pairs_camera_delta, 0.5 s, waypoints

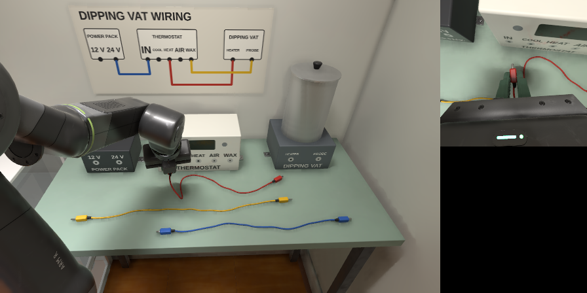R -142 63 745, -12 47 88, 97 -13 20, 12. Camera 593, 2 -79 -61

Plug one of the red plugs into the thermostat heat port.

position x=+61 y=+12 z=+23 rotation rx=-0.1 ry=+7.9 rz=+5.6 grip=-12
